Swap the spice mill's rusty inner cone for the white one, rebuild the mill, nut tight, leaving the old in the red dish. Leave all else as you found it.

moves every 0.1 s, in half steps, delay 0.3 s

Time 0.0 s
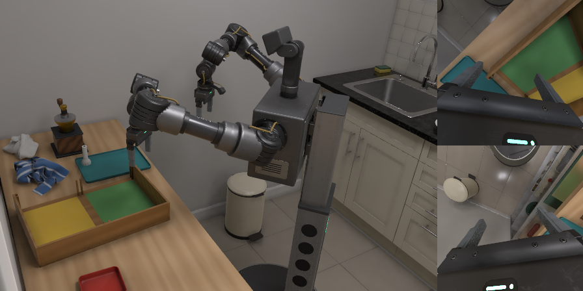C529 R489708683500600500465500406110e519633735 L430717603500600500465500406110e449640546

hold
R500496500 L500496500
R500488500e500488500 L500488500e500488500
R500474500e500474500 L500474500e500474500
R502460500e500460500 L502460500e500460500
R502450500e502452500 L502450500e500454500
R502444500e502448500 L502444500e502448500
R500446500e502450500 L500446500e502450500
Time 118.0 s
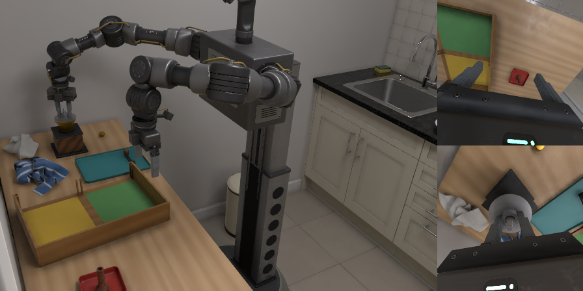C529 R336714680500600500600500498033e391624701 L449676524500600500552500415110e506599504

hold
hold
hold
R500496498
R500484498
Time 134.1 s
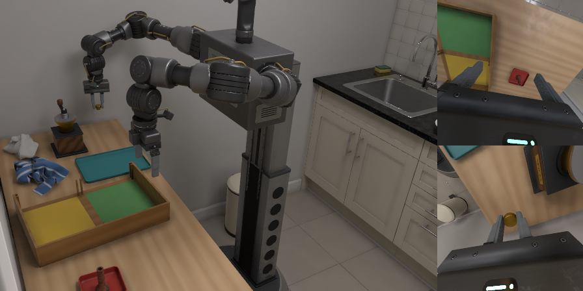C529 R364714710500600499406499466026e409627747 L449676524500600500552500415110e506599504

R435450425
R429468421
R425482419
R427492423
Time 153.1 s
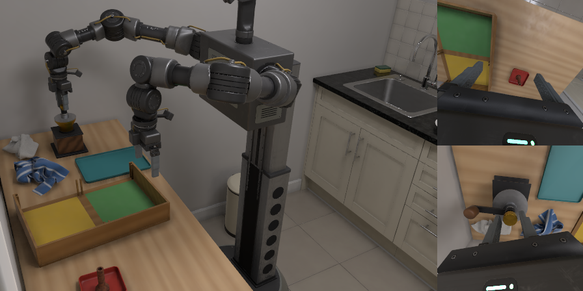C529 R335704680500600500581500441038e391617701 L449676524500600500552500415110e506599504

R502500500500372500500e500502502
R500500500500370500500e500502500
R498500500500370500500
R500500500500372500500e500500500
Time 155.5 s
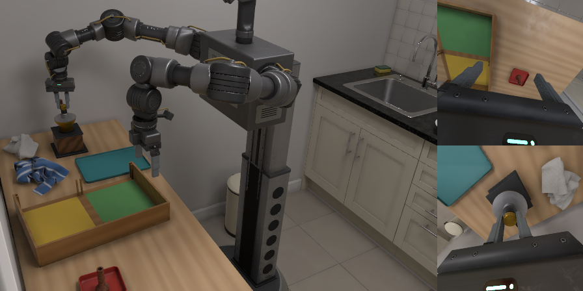C529 R336704680500600500400500496026e391617701 L449676524500600500552500415110e506599504

R498500500500630502500e500504504
R498500500500628502500
R498500500500630502500e500500502
R498500500500630502500e502490504
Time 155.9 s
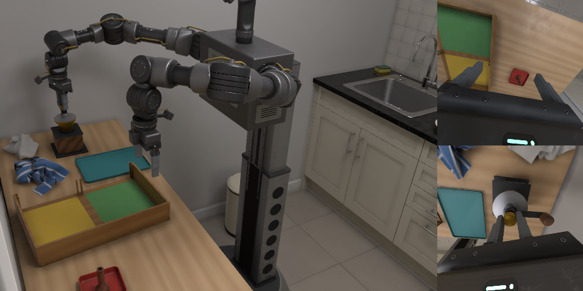C529 R336704680500600500433500574026e391621701 L449676524500600500552500415110e506599504

R498500500500630502500
R498500498500628500500e500500500
R498498498500628500500e500496498
R500498498500628500500
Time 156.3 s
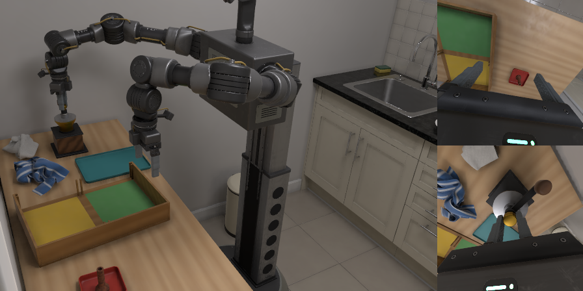C529 R336704680500600500516500599026e391621702 L449676524500600500552500415110e506599504

R500498498500628500500e500500500
R500498498500630500500e500498498
R500498498500630500500e500496496
R500498498500628500500e500500500
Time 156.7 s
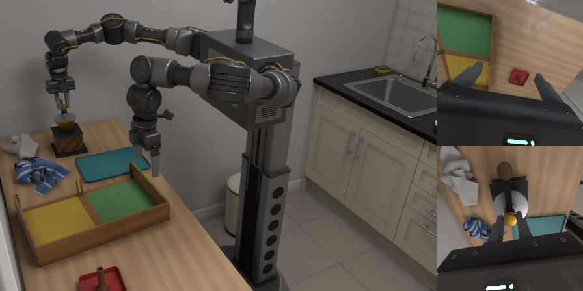C529 R336704680500600500586500550026e391621702 L449676524500600500552500415110e506599504

R500498498500628500500e500500500
R500498498500628500500e500498498
R498498498500630500500e500500498
R498498498500628502500e500500500
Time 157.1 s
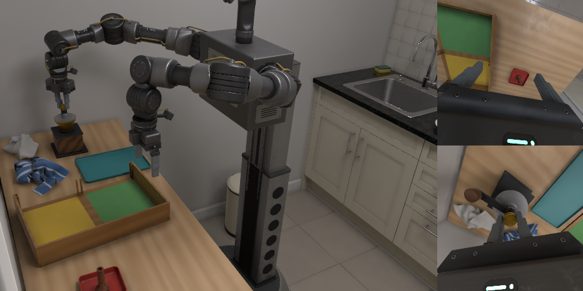C529 R336704680500600500594500465026e391621702 L449676524500600500552500415110e506599504

R498498498500628502500e500500500
R498498498500630502500
R498498498500604502500e500504502
R498498498500556500500
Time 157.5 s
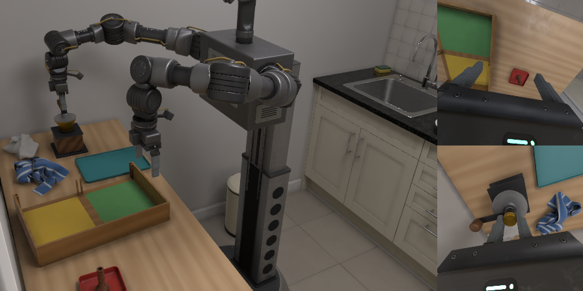C529 R336704680500600500533500405026e391621702 L449676524500600500552500415110e506599504

hold
hold
hold
R498498498500498502514
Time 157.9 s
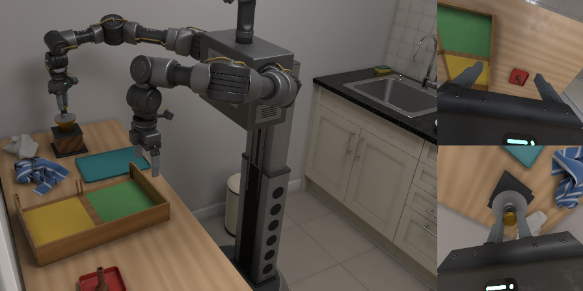C529 R336704680500600500475500403026e391622701 L449676524500600500552500415110e506599504

R498498498500498502512
hold
R500500500
R500500500500474500500
R502500502500426500500
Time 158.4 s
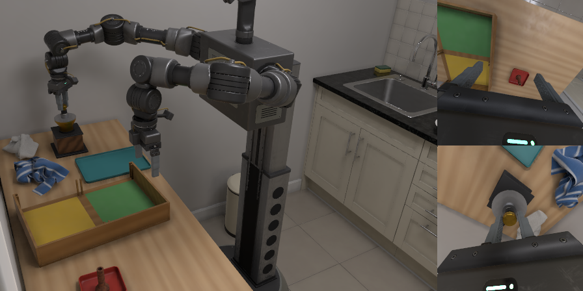C529 R335704680499600500475500403039e391622702 L449676524500600500552500415110e506599504

R502500502500388500500
R502500502500372500500
R500500498500372500500e502476492
R500500498502372500500
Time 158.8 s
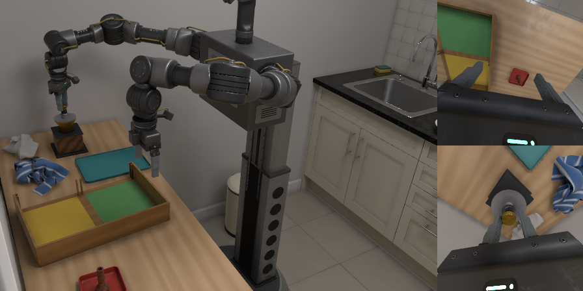C529 R335704679499600500496500400038e391621702 L449676524500600500552500415110e506599504

R500500500502372500500e500492494
R500500500500372500500
R500500502500372500500e500500502
R500500502500372500500e500500500
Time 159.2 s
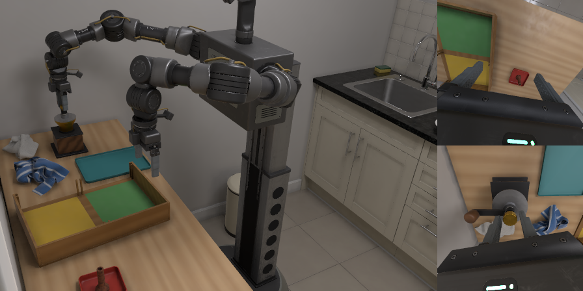C529 R335704679500600500575500433038e391617701 L449676524500600500552500415110e506599504

R500498500500374500500e500502500
R500498498500372500500e500502500
R502500498500372500500
R502500500502372500500e500500500
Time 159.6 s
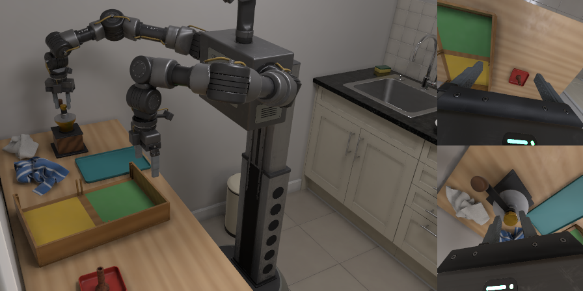C529 R335704680500600500599500515038e391617701 L449676524500600500552500415110e506599504

R502498500500370502500e500502506
R500500502500372500500
R500500502500372500500e500500500
R500498500500370500500
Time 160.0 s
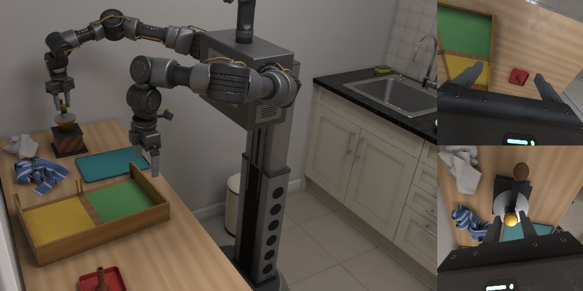C529 R335704679500600500551500586038e391617701 L449676524500600500552500415110e506599504

R502500500500372500500e500502504
R500500498500372500500e500504502
R500500500500370500500
R498498500500370500500e500500498
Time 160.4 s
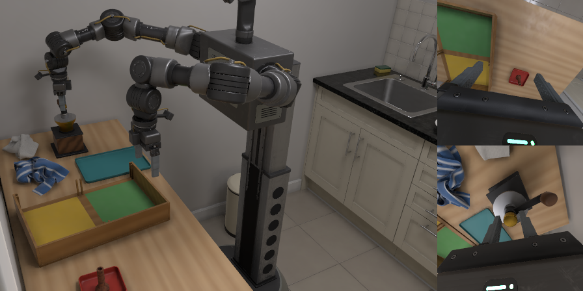C529 R335704680500600500466500594038e391616701 L449676524500600500552500415110e506599504

R500498500500372500500e500504502
R502500500500372500500
R500500500500398500462
R500498500500444500500
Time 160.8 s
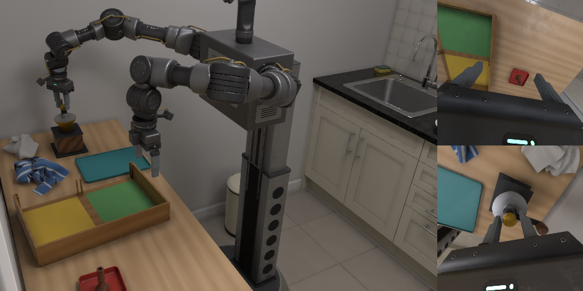C529 R335704680500600500406500533038e391616701 L449676524500600500552500415110e506599504

hold
hold
hold
hold
